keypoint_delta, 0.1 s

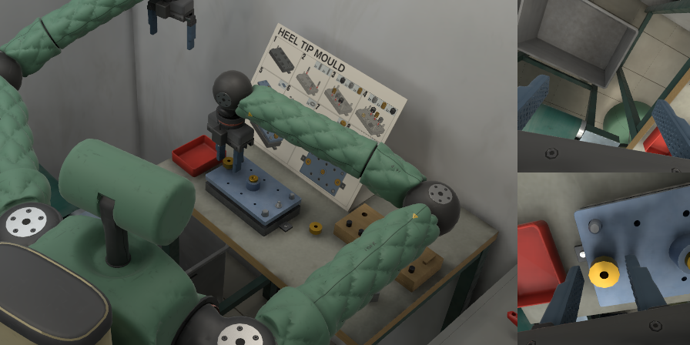R -1 1212 1407, -1 100 1, 71 1 -71, 45. L -164 1093 1756, 0 100 0, 84 0 -54, 110. Camera 1283, 4 66 75, 100 -6 0

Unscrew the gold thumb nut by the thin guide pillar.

R499499499516501511488501490 L500500500500500500500500500
